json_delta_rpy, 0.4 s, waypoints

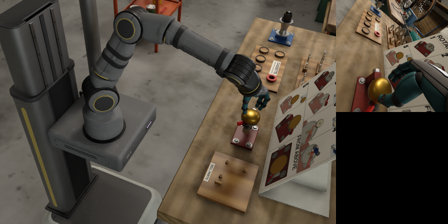R 515 127 124, -1 -2 -100, 58 81 -2, 40, tips 13 13 105, 18 66 105, 4 66 105. Base. Camera 561 -701 855, -26 67 -70, 92 40 4

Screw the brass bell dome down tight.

{"arm": {"position": {"x": 2.3, "y": -0.8, "z": -15.1}, "rotation": {"roll": 1.0, "pitch": -0.1, "yaw": 40.0}, "thumb": {"thumb_x": 0.3, "thumb_y": 0.2, "thumb_z": 0.0}, "index": {"index_x": 0.0, "index_y": -0.3, "index_z": 0.0}, "middle": {"middle_x": 0.0, "middle_y": 0.1, "middle_z": 0.0}}, "base": {"forward": 0.1, "left": -0.1, "turn_left": 0.0}}
